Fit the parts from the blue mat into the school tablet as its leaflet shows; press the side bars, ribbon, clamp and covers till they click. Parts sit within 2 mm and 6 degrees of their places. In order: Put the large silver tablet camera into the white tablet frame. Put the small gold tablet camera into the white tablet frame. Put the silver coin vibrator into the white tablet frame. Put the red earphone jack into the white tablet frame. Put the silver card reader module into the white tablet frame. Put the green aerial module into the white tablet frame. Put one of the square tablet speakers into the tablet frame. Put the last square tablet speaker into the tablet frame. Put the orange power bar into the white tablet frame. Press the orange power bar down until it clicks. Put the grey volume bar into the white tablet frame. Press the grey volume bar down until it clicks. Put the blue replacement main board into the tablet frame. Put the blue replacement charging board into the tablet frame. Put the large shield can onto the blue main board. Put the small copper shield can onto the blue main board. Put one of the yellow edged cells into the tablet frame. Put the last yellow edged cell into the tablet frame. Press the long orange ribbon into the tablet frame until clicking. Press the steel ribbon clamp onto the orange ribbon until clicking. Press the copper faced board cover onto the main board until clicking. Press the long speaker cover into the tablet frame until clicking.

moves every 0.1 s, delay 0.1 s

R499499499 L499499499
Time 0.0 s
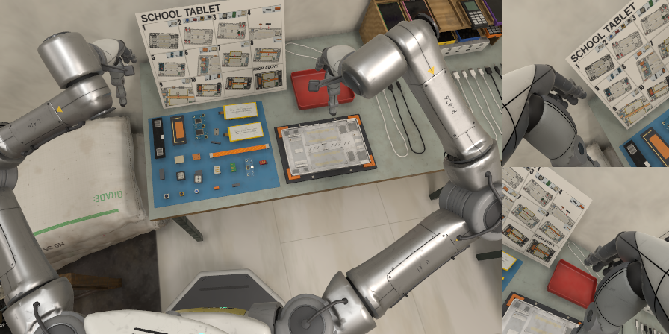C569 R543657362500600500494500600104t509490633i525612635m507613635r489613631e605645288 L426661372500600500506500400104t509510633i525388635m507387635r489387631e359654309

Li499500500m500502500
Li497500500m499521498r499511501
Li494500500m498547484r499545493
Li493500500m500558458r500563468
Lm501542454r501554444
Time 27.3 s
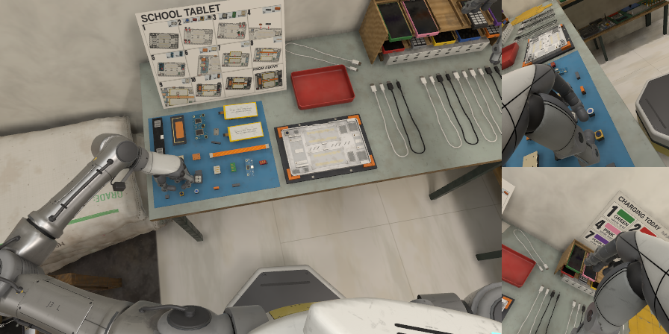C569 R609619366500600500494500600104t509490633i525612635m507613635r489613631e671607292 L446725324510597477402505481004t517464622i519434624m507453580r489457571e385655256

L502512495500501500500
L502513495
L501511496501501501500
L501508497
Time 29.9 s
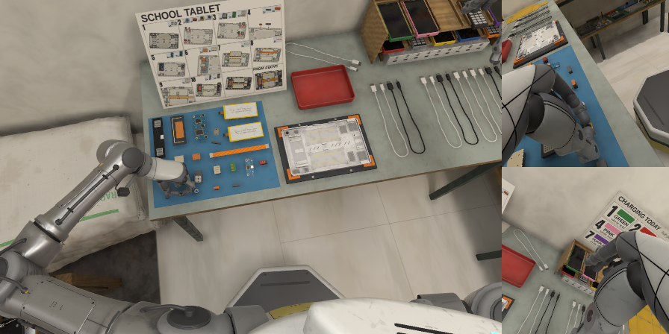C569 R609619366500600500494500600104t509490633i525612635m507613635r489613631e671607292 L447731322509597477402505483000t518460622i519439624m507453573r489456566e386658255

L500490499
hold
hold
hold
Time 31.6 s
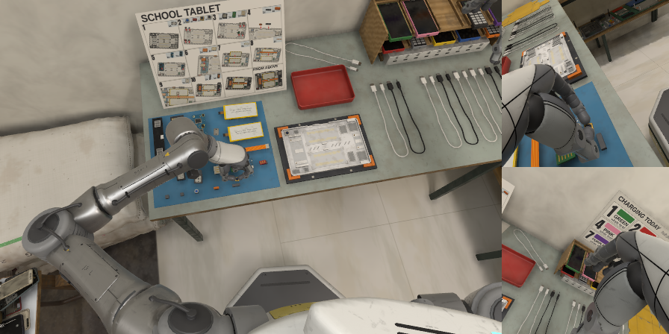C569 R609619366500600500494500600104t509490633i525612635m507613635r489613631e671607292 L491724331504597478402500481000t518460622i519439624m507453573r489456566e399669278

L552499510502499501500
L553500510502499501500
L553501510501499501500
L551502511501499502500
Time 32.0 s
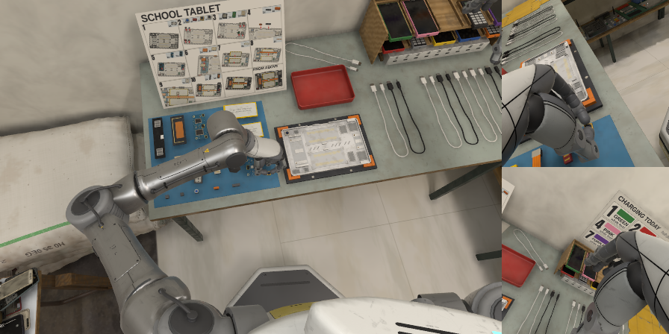C569 R609619366500600500494500600104t509490633i525612635m507613635r489613631e671607292 L515724335502598479402498480000t518460622i519439624m507453573r489456566e414676292

L549503510
L543505508502499501500
L534506506502499501500
L523508504
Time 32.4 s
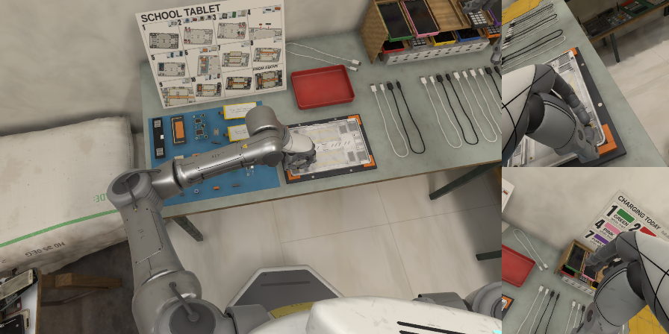C569 R609619366500600500494500600104t509490633i525612635m507613635r489613631e671607292 L535726339499598479402495479000t518460622i519439624m507453573r489456566e432681304

L513509503
L505506501
L500503499500500500500
L499501499
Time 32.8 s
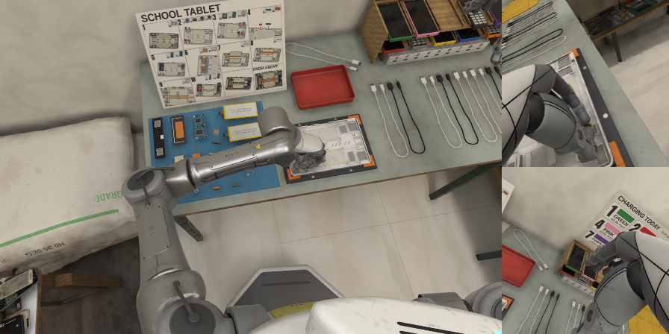C569 R609619366500600500494500600104t509490633i525612635m507613635r489613631e671607292 L541729341499598480402495479000t518460622i519439624m507453573r489456566e439683306

hold
hold
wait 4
L498499498
hold
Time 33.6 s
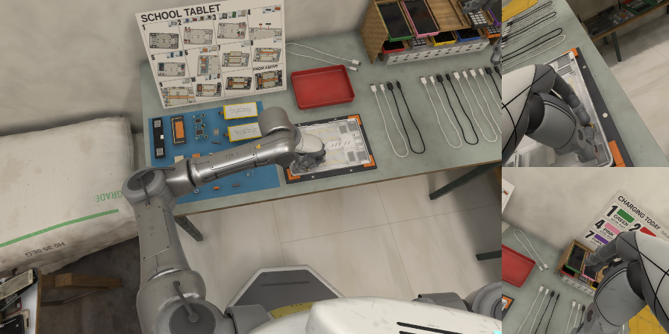C569 R609619366500600500494500600104t509490633i525612635m507613635r489613631e671607292 L541729341499598480402494479000t518460622i519439624m507453573r489456566e439683306

hold
hold
L499501500496498499500
L498503500493497498500
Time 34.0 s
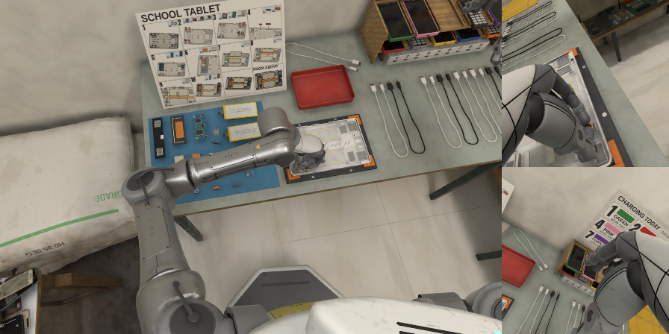C569 R609619366500600500494500600104t509490633i525612635m507613635r489613631e671607292 L541729340499598479403494478000t518460622i519439624m507453573r489456566e439683306

L498503499495498498500
L499503499t502495499m500500499r500499499
Lt502495499
L500501498t502495499
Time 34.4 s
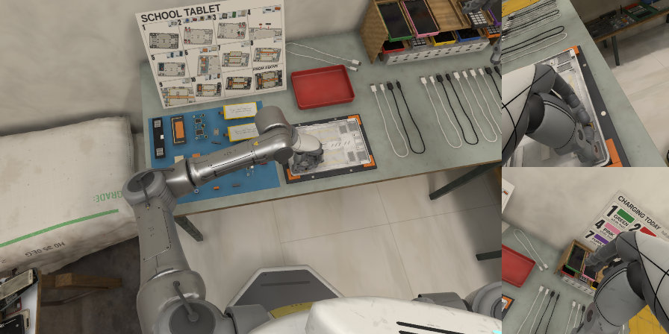C569 R609619366500600500494500600104t509490633i525612635m507613635r489613631e671607292 L540731340502596473403495476000t518460623i519439624m507453573r489455565e439684305

L501500498t502496498
L501500498t502496498
L500500498498500497500t502496498
L499500499495500493500t502496499
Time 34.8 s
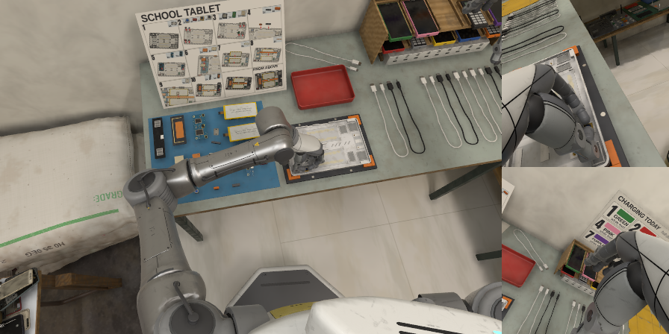C569 R609619366500600500494500600104t509490633i525612635m507613635r489613631e671607292 L541731340502596473403495476000t518460622i519439624m507453573r489455565e439684305

L498501499494500492500t502495499
L498501499495500492500t502495499
L498501500t502495499
Lt502496498
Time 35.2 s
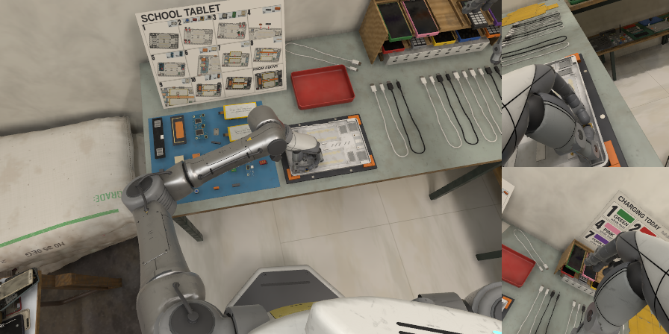C569 R609619366500600500494500600104t509490633i525612635m507613635r489613631e671607292 L541731340512593465403504476000t518460622i519438624m507453573r489455565e438686303

Lt502496499i500505498
hold
hold
L498501499t502497499i501503499
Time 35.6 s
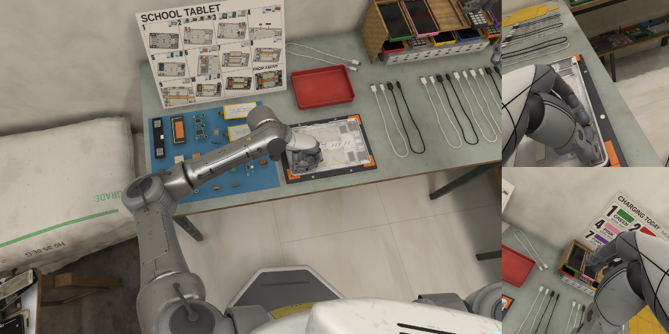C569 R609619366500600500494500600104t509490633i525612635m507613635r489613631e671607292 L541731340513593465403504476000t518460622i519439624m507453573r489455565e438687303

Lt500499500i500501500
L499501499500500500500t500501500i500499500
hold
Lt500502500i500498500
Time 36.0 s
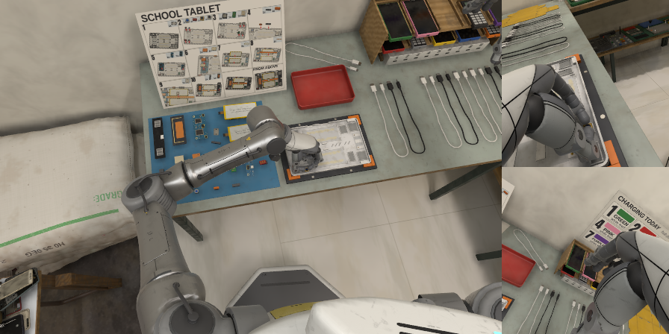C569 R609619366500600500494500600104t509490633i525612635m507613635r489613631e671607292 L541731340513593465403504476000t518460622i519438624m507453573r489455565e438687303

hold
Lt499503500i499497500
Lt499504501i499496501
Lt499504501
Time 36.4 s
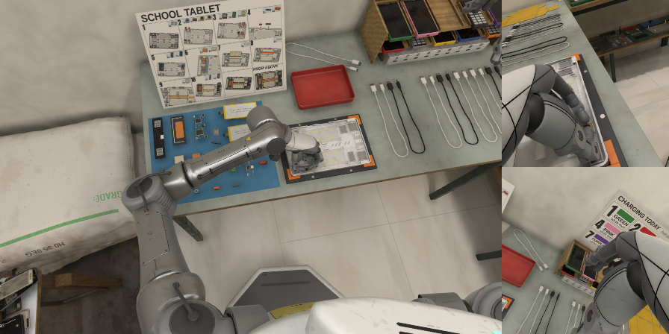C569 R609619366500600500494500600104t509490633i525612635m507613635r489613631e671607292 L541731340513593465403504476000t518461621i519437623m507453573r489455565e438687303

L499498499t499504501
L498496499i501500500
L498492500t500501501i500501500m500500502r500501502
L499489501t500499500i500501499m500500505r500501504
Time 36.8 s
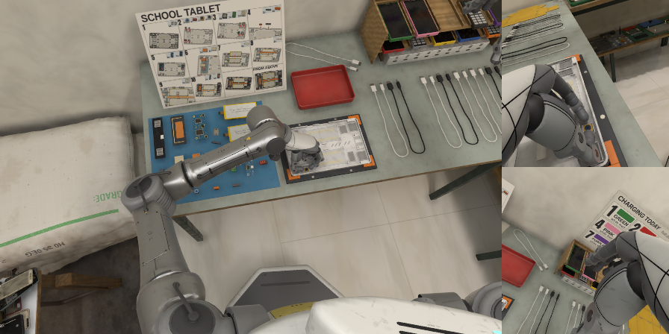C569 R609619366500600500494500600104t509490633i525612635m507613635r489613631e671607292 L541730340513593465403504476005t517465622i519434624m507453573r489455565e438686303

L497488503m500500506r500501505
L495489504t500499500r500501504
L496492502t500499500
L499496500m499500502
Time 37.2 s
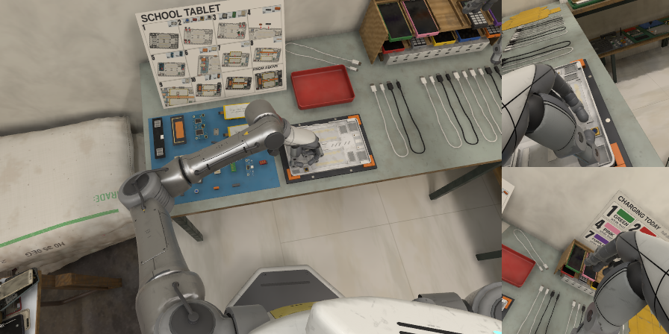C569 R609619366500600500494500600104t509490633i525612635m507613635r489613631e671607292 L539726342513593465403504476004t517464623i519435624m507453578r489456570e437684304

L500498499r500500501
hold
hold
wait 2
L490497497t500501500i500499500
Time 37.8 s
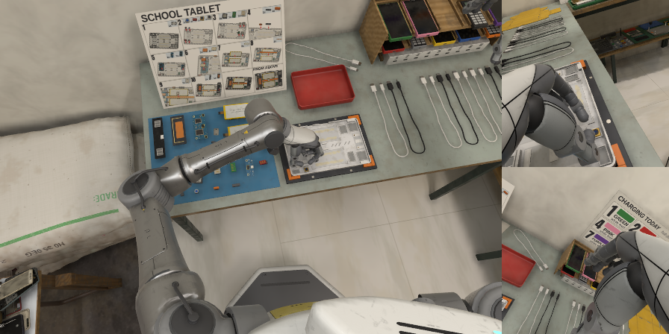C569 R609619366500600500494500600104t509490633i525612635m507613635r489613631e671607292 L540725342513593465403504476003t517463623i519435624m506453580r489457571e437684304

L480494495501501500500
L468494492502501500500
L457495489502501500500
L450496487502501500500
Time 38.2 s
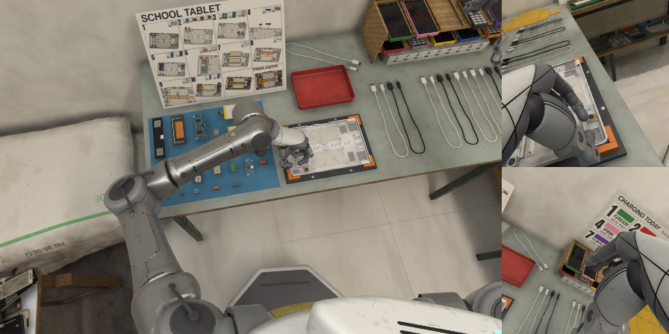C569 R609619366500600500494500600104t509490633i525612635m507613635r489613631e671607292 L529724340512594467403505477004t517464623i519434624m506453580r489457571e430682301

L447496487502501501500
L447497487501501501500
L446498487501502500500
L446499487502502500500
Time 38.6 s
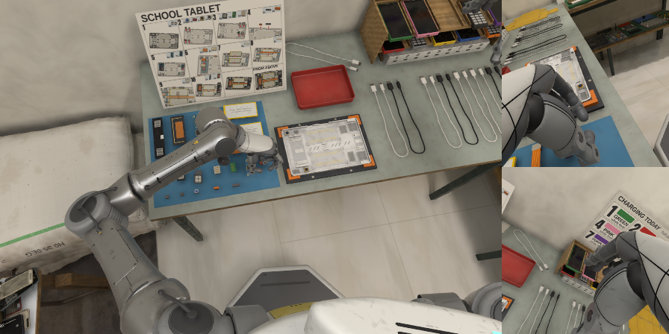C569 R609619366500600500494500600104t509490633i525612635m507613635r489613631e671607292 L506722335511595470402505478004t517464623i519434624m506453580r489457571e413678290

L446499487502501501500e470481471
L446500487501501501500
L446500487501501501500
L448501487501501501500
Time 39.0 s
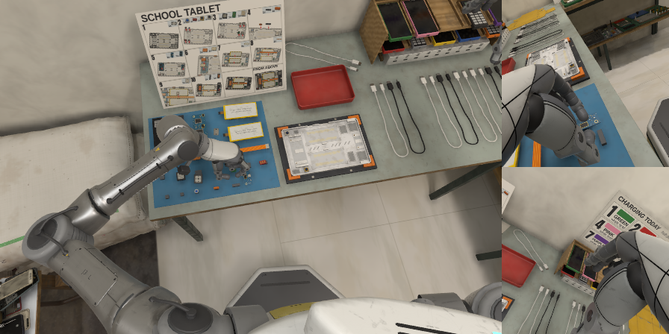C569 R609619366500600500494500600104t509490633i525612635m507613635r489613631e671607292 L483722331511596473402505480004t517464623i519434624m506453580r489457571e399670276

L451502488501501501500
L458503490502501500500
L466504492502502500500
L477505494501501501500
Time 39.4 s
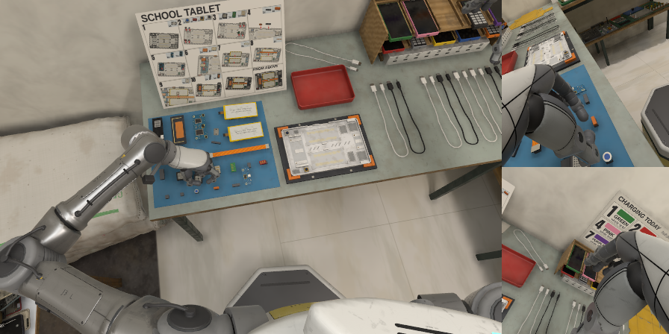C569 R609619366500600500494500600104t509490633i525612635m507613635r489613631e671607292 L462724327510597477402506482004t517464623i519434624m506453580r489457571e390663263

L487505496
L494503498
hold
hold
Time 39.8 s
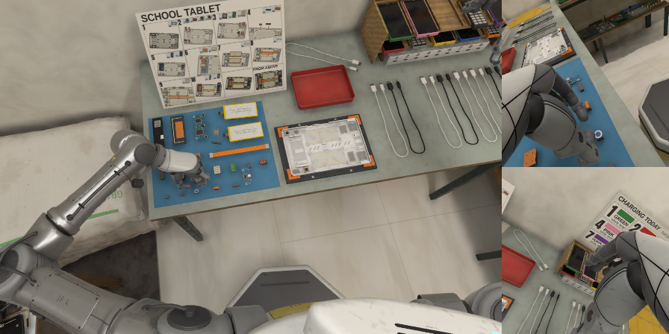C569 R609619366500600500494500600104t509490633i525612635m507613635r489613631e671607292 L457725325509597477402505482004t517464623i519434624m506453580r489457571e388662259

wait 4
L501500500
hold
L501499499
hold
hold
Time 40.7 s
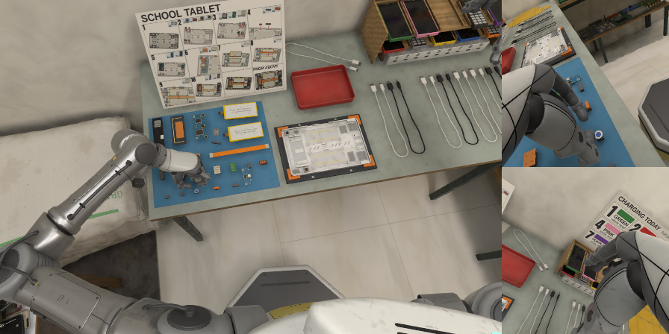C569 R609619366500600500494500600104t509490633i525612635m507613635r489613631e671607292 L458726326509597477402505482004t517464623i519434624m506453580r489457571e389662260

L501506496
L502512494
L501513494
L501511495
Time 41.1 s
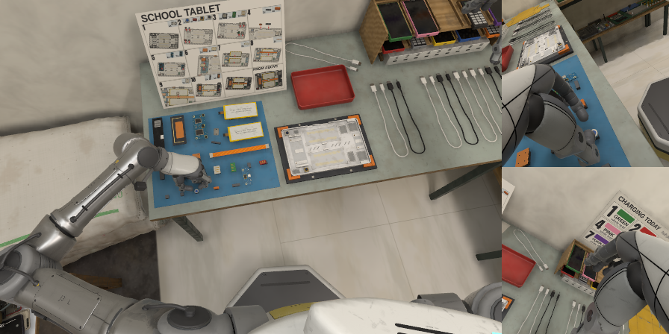C569 R609619366500600500494500600104t509490633i525612635m507613635r489613631e671607292 L458729324509597477402505482004t517464623i519434624m506453580r489457571e389664259

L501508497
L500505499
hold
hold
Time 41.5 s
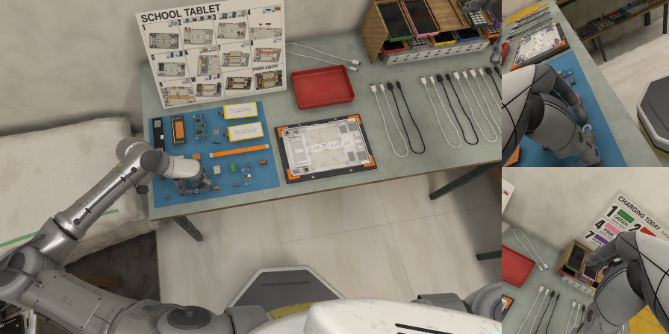C569 R609619366500600500494500600104t509490633i525612635m507613635r489613631e671607292 L458732324509597477402505482004t517464623i519434624m506453580r489457571e389666258

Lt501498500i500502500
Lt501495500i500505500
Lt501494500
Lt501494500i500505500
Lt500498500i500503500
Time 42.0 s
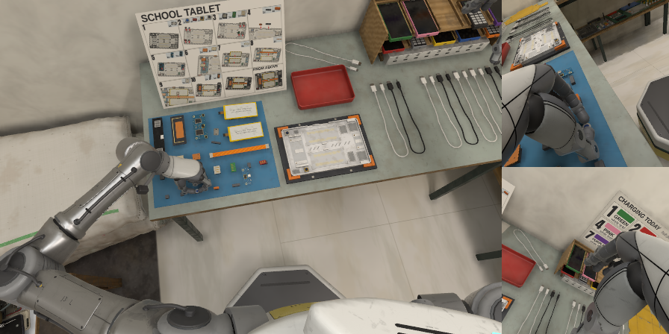C569 R609619366500600500494500600104t509490633i525612635m507613635r489613631e671607292 L458732324509597477402505482000t518460623i519437624m506453580r489457571e389666258

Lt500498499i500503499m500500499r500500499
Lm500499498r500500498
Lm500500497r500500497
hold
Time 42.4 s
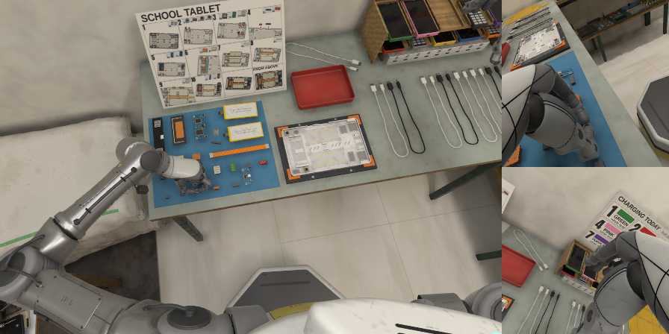C569 R609619366500600500494500600104t509490633i525612635m507613635r489613631e671607292 L458732324509597477402505482000t518459623i519438624m507453578r489457570e389666258

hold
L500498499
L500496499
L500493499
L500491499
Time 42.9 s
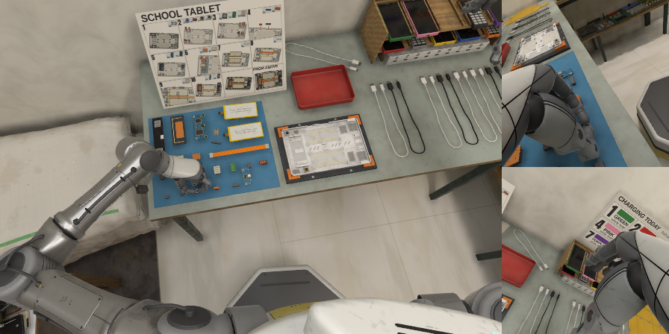C569 R609619366500600500494500600104t509490633i525612635m507613635r489613631e671607292 L458732324509597477402505482000t518460623i519438624m507454577r489457568e389665258

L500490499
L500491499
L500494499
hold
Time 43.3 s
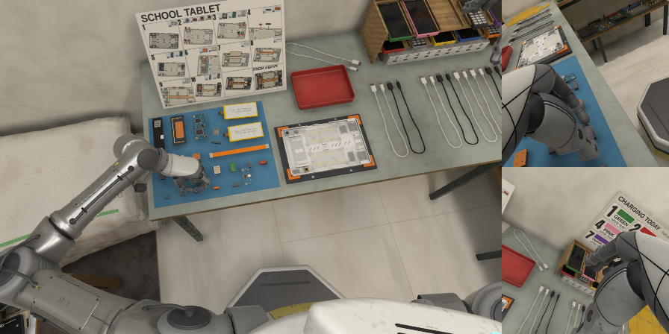C569 R609619366500600500494500600104t509490633i525612635m507613635r489613631e671607292 L458728323509597477402505482000t518460623i519438624m507454577r489457568e388663258

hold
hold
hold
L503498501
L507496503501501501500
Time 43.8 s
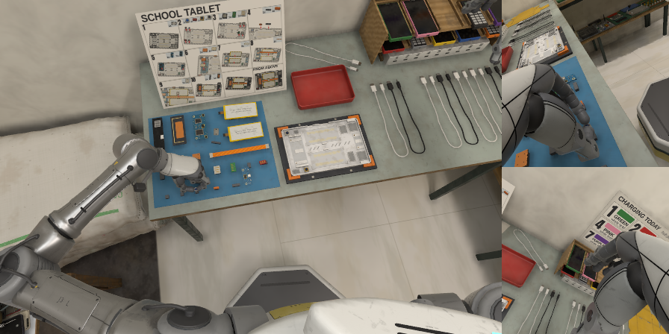C569 R609619366500600500494500600104t509490633i525612635m507613635r489613631e671607292 L458727324509597477402505482000t518460623i519438624m507454577r489457568e388663258

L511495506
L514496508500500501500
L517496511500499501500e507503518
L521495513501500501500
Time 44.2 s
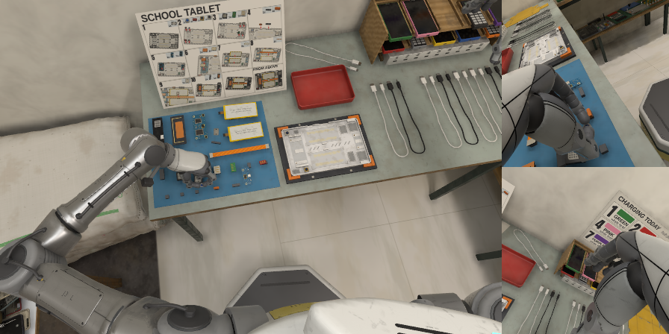C569 R609619366500600500494500600104t509490633i525612635m507613635r489613631e671607292 L463726327508597477402504483000t518460623i519438624m507454577r489457568e390664262

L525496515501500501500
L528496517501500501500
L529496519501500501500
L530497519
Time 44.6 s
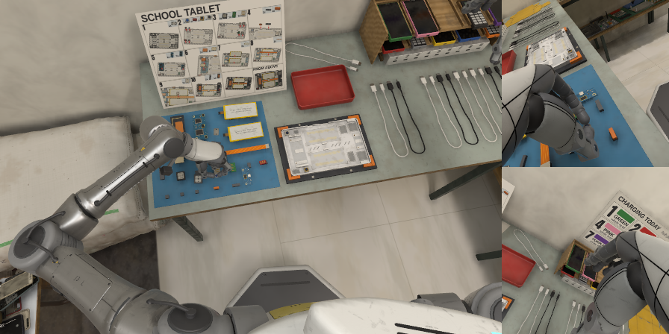C569 R609619366500600500494500600104t509490633i525612635m507613635r489613631e671607292 L475725334506597478401502483000t518459623i519438624m507454577r489457568e395667272

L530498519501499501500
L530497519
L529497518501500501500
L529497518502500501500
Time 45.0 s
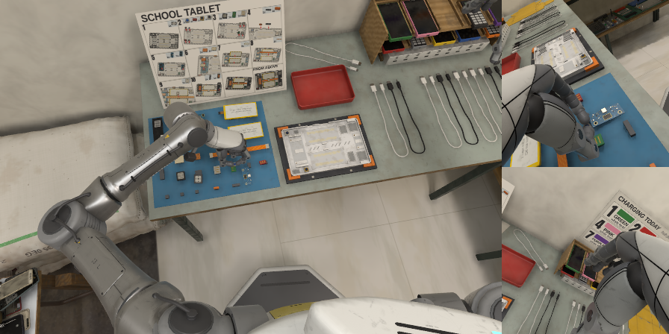C569 R609619366500600500494500600104t509490633i525612635m507613635r489613631e671607292 L488724343505597478402501482000t518459623i519438624m507454577r489457568e404671283

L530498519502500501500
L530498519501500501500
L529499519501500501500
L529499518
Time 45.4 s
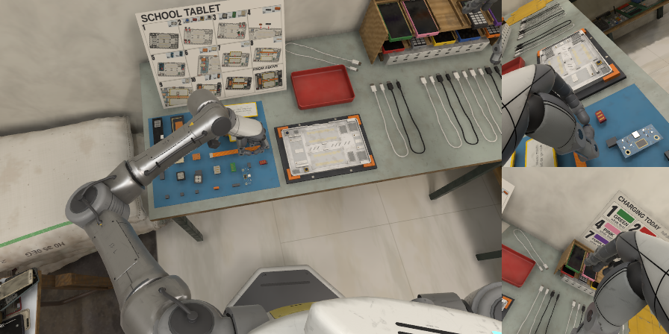C569 R609619366500600500494500600104t509490633i525612635m507613635r489613631e671607292 L501723351503598479401499483000t518459623i519438624m507454577r489457568e415674294

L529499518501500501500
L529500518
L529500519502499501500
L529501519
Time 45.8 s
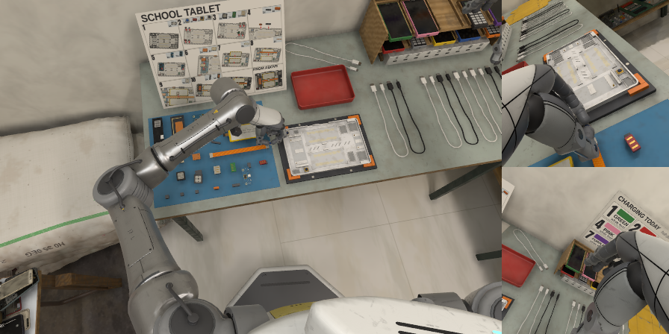C569 R609619366500600500494500600104t509490633i525612635m507613635r489613631e671607292 L515724360501598479401498483000t518459623i519438624m507454577r489457568e427675304

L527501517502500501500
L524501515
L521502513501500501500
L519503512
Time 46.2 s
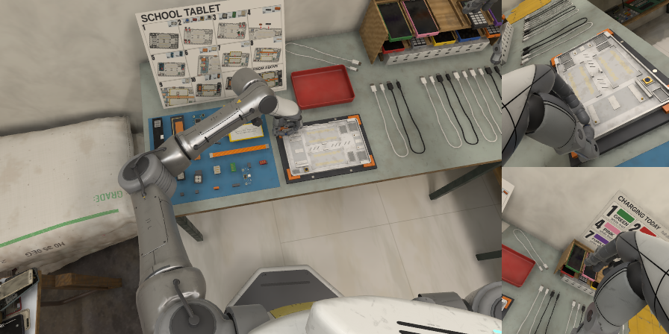C569 R609619366500600500494500600104t509490633i525612635m507613635r489613631e671607292 L527725367500598480402496483000t518459623i519438624m507454577r489457568e440675311

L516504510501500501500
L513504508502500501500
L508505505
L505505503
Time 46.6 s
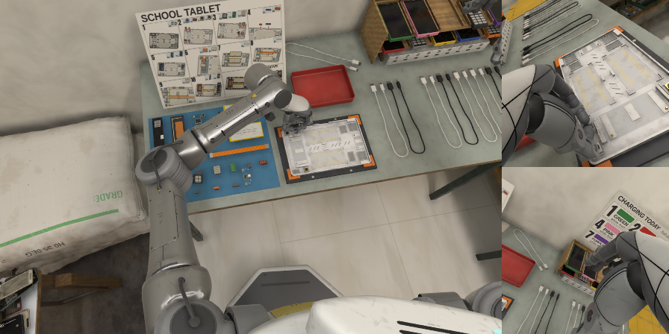C569 R609619366500600500494500600104t509490633i525612635m507613635r489613631e671607292 L534727372498598481402495483000t518459623i519438624m507454577r489457568e449674315

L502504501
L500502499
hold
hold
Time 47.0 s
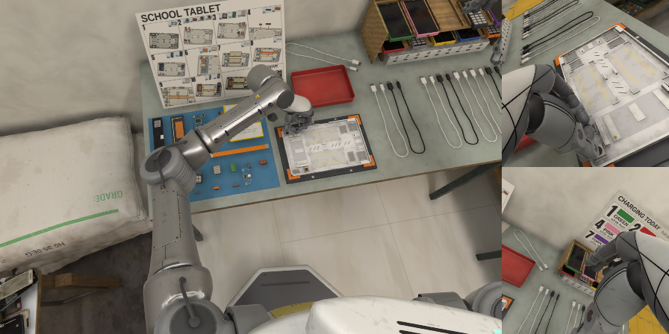C569 R609619366500600500494500600104t509490633i525612635m507613635r489613631e671607292 L535729373498598482402495483000t518459623i519438624m507454577r489457568e451675315

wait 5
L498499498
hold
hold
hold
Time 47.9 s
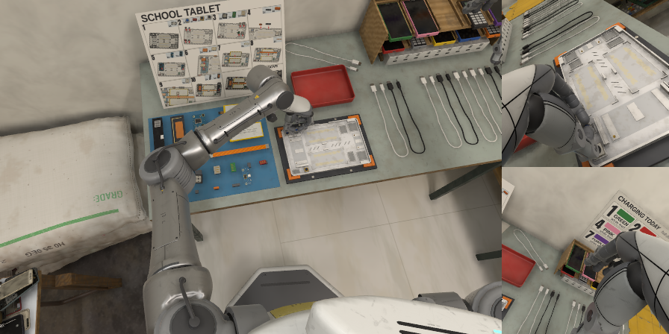C569 R609619366500600500494500600104t509490633i525612635m507613635r489613631e671607292 L534729372498598482402495483000t518459623i519438624m507454577r489457568e451675315

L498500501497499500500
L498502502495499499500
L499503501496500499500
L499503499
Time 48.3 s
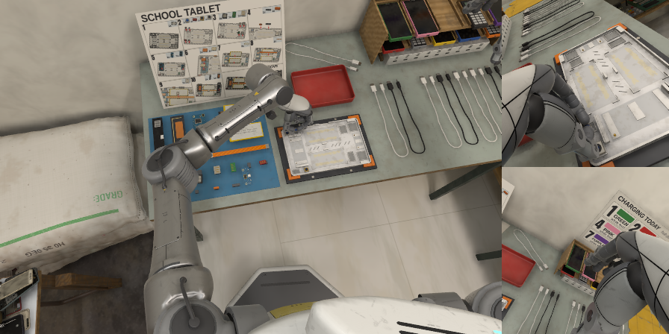C569 R609619366500600500494500600104t509490633i525612635m507613635r489613631e671607292 L534730373499597477402495482000t518459623i519438624m507454577r489457568e453675316

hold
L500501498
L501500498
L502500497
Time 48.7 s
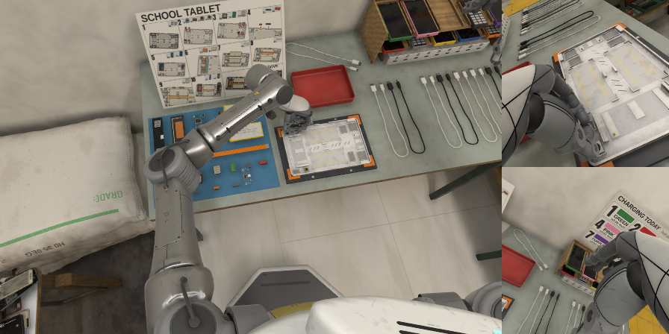C569 R609619366500600500494500600104t509490633i525612635m507613635r489613631e671607292 L534731373499597476402495482000t518459623i519438624m507454577r489457568e453675316

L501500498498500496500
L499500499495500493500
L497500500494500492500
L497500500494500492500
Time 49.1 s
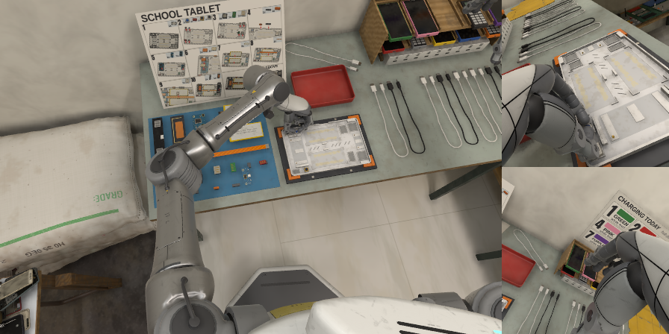C569 R609619366500600500494500600104t509490633i525612635m507613635r489613631e671607292 L535731372505596471402500483000t518460623i519438624m507454577r489457568e454676316

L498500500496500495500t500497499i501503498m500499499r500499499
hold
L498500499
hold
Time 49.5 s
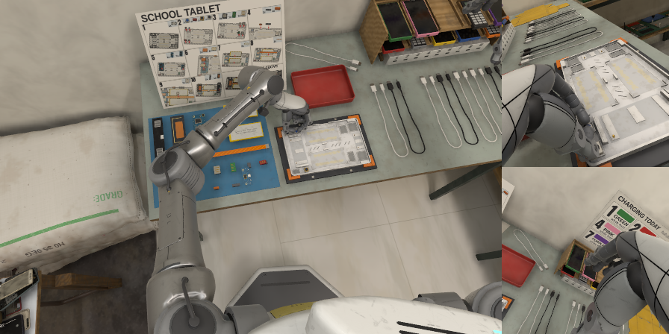C569 R609619366500600500494500600104t509490633i525612635m507613635r489613631e671607292 L535731373511594467402505482000t518459622i519438624m507453576r489456567e456677315

hold
hold
Lt500499500i500502499
Li500501500
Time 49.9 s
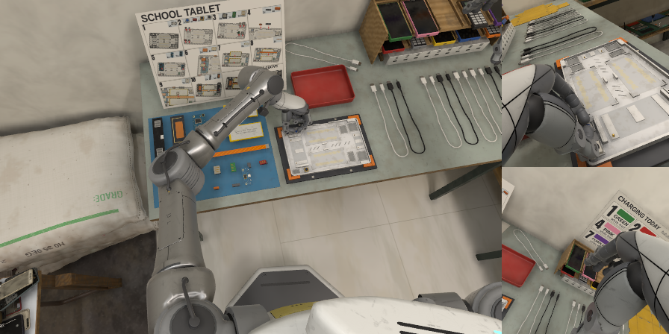C569 R609619366500600500494500600104t509490633i525612635m507613635r489613631e671607292 L534731373511594467402505482000t518459622i519438624m507453576r489456567e456677315

Lt500501500i500499500
hold
Lt500502500i500499500
Lt500503500i500498500
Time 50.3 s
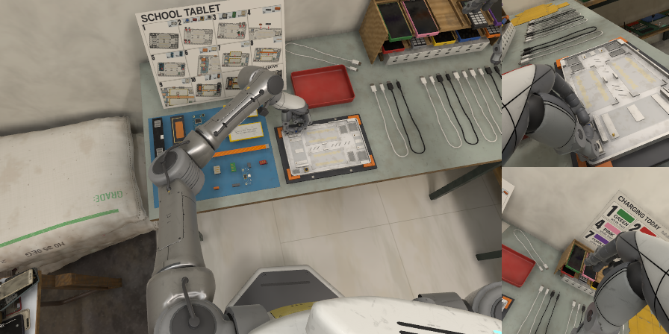C569 R609619366500600500494500600104t509490633i525612635m507613635r489613631e671607292 L534731373511594467402505482000t518459622i519437624m507453576r489456567e456677315

Lt499504500i499497500
Lt499504501
hold
L499497498t499503501
